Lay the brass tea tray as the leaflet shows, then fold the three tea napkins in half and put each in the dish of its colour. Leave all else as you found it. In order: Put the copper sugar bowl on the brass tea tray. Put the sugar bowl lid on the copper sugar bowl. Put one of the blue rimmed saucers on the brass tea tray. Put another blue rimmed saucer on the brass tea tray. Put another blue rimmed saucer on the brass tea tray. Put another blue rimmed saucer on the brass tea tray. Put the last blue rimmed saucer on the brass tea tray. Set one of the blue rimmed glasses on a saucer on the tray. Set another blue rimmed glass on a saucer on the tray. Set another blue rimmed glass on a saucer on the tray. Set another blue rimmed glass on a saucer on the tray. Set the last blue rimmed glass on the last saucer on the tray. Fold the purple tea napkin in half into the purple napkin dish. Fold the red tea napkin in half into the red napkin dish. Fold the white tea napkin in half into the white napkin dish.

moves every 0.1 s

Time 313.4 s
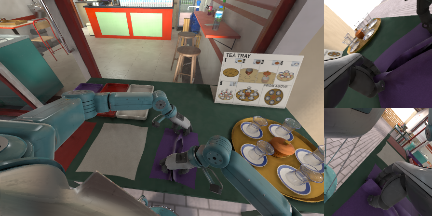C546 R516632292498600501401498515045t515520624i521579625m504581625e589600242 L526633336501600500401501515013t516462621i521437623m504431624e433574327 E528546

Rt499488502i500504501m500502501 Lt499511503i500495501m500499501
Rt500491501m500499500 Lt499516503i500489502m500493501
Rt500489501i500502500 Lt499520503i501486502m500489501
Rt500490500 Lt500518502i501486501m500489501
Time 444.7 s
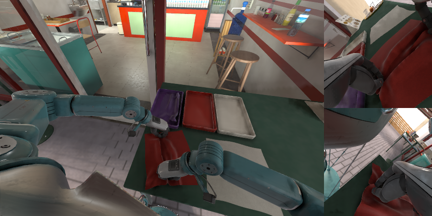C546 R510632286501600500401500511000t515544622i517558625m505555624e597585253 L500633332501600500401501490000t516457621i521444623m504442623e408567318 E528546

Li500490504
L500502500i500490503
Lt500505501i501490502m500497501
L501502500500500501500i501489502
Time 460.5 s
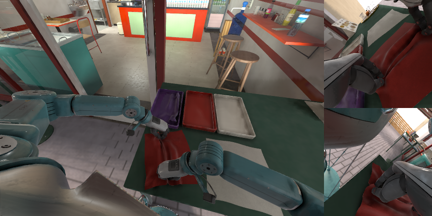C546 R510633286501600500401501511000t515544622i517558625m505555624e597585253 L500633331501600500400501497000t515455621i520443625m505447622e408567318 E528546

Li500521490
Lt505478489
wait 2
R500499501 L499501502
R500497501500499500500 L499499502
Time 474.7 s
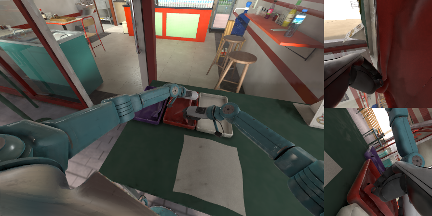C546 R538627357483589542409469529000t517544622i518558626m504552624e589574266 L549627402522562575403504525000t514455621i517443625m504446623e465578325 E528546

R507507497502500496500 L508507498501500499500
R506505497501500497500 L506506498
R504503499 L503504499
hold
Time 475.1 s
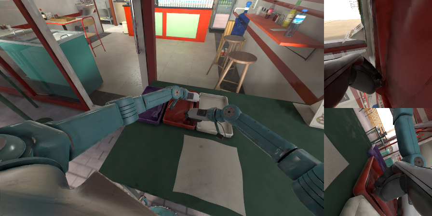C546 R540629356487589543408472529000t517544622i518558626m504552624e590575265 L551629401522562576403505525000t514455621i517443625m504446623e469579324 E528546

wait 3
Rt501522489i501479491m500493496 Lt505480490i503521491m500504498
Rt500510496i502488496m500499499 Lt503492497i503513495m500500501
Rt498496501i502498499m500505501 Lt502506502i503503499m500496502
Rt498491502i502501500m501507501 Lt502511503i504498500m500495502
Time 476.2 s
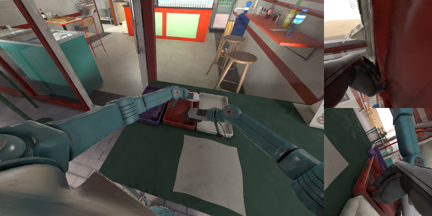C546 R540628356486589543408472529012t515533624i522560625m504561625e590575265 L551629401522562576403505525014t515468625i522439625m504439625e469579324 E528546

R501497500 L501497500t500501500
R501495499t500499500e505494500 L501494500
R501492499t500497500i500502500m500502500 L501492500t500502500i500497500m500498500
R500490499 L500490500
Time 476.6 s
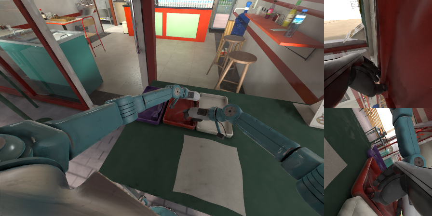C546 R540626356487589543408472529017t515531625i521563625m504563625e592573265 L552627401522562576403505525017t515469625i521437625m504437625e468578325 E528546

R500487499t500498500 L499487499
R500483496 L498482499
R501477490498499499500t500497500i500503500m500503500 L496478497498500500500
R502473480494497498500 L492473496495500502500e482485511
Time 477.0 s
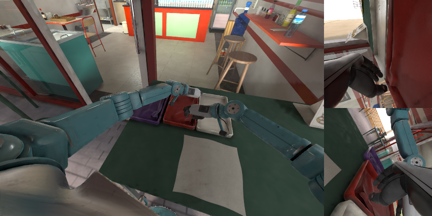C546 R540620354487590542408473529021t515528625i521565625m504565625e597569265 L551620401522562575403505525020t515471625i521435625m504436626e463575327 E528546

R504472470491496497500t500496500i500505500m500505500 L488471495492500503500e481481512
R506474461488496497500 L484472493490501504500
R508478457486496497500t501496500i500504500m500504500e524470489 L482477492488501504500
R508483456485495496500t501496500i500503500m500503500 L481481493488501505500
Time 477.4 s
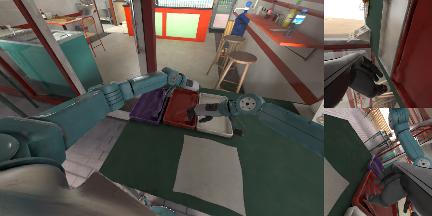C546 R543609339489595528406482527030t515524625i521570625m504570625e607557261 L545609398519573566403504525020t515471625i521435625m504436626e456568331 E528546

R506488459487496496500t500496500i500504500m500504500 L482487494490500504500
R505493463489497497500t500496500i500504500m500504500 L486492495492500503500
R504495471492498498500t500496500i500504500m500504500 L490495497494500502500
R503497480494499499500t500495500i500504500m500504500 L495497498496500502500
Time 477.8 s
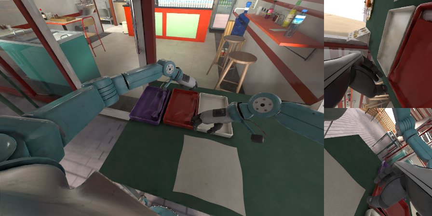C546 R545606323493599513404490525040t515520625i521575625m504575625e613551256 L539606395516581557403502525020t515471625i521435625m504435626e452565333 E528546

R502499489 L497498500497500501500
R501500495498499500500
L500500500
hold
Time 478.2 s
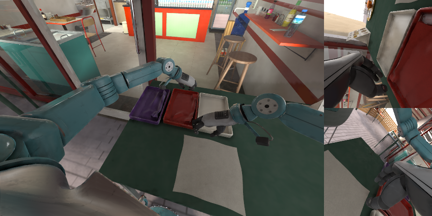C546 R546605320494599510403491525046t515516625i521577625m504577625e615550255 L538605395515582554403502524020t515471625i521435625m504435626e452564333 E528546

hold
hold
hold
L499500500
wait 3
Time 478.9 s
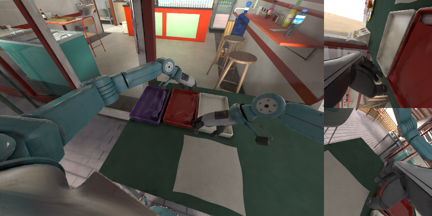C546 R546605320494599510403491525046t515516625i521577625m504577625e614550255 L538605395515582555403502524020t515471625i521435625m504435626e452564333 E528546

L498511499501500503500t500498500i500502500m500501500
L496522497502500507500t501492498i500504499m500503499
L496531495502500509500t500497500i500501500m500503500
L496533494502500510500t500495500i500504500m500505500
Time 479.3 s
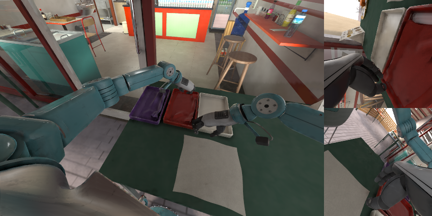C546 R546605320494599510403491525046t515516625i521577625m504577625e614550255 L536613394509582556403494524013t516466624i521438625m504438625e453566332 E528546

L495533494502500509500m500505501
L496528495502500508500i500504500m500504500
L497522497t500495498i500503499m500502499
L499517498500500502500t501484494i499509497m501505497
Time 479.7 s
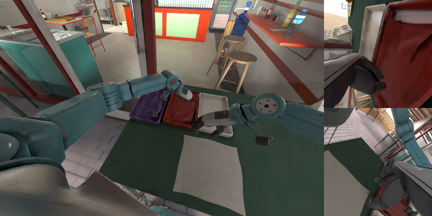C546 R546605320494599510403491525046t515516625i521577625m504577625e614550255 L534624392500581558404483524007t515464624i521441625m504442625e455569331 E528546

L499513499t500498500i499500500m500501500
L500508500t501494498i499504499m500503499
L500506501t501490496i500507497m500504498
L500505501t500506502i501499501m500498501
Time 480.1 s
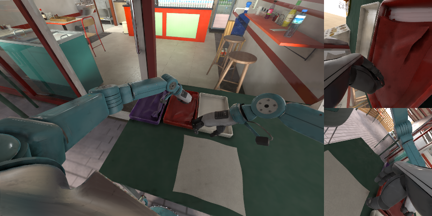C546 R546605320494599510403491525046t515516625i521577625m504577625e614551255 L534629392500582558405482524000t516456622i520445624m504446624e456571330 E528546

L498503500
L497501500
L495500501
L495500502
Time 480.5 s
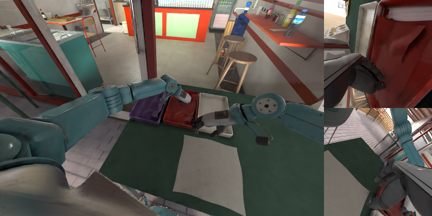C546 R546605320494599510403491525046t515516625i521577625m504577625e614551255 L533629392500582558405483524005t515463624i521443625m504443625e455571330 E528546

L495500502
L496500501
L496499501
L496499501
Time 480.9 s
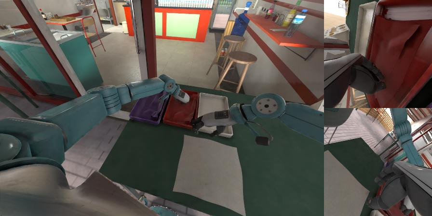C546 R546605320494599510403491525046t515516625i521577625m504577625e614551255 L531629392500582558405483524006t515463624i521443625m504443625e454571330 E528546

L497500501
hold
hold
hold
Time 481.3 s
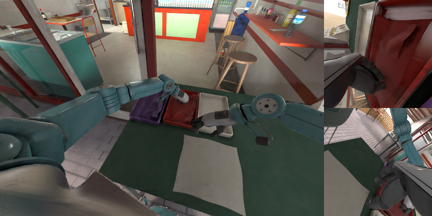C546 R546605320494599510403491525046t515516625i521577625m504577625e614551255 L530629393500582558405483524006t515463624i521443625m504443625e453571330 E528546

L501500500501500503500
L502501499501500506500
L503502499502500507500
L502502499502500506500
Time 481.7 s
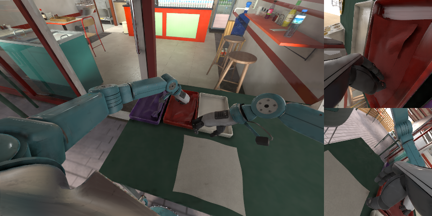C546 R546605320494599510403491525046t515516625i521577625m504577625e614551255 L531630393494580560406475524005t515463624i521444625m504443625e456570330 E528546

L499501500501500504500
L497501501
L495501502i500498501
L495501502
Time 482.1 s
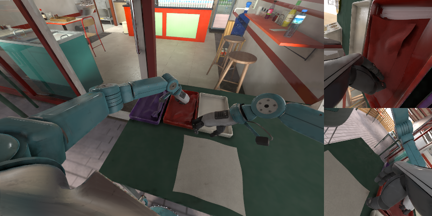C546 R546605320494599510403491525046t515516625i521577625m504577625e614551255 L530630393492580560407473524005t515464625i521443625m504443625e456570331 E528546

L495501502
L495502501
hold
hold
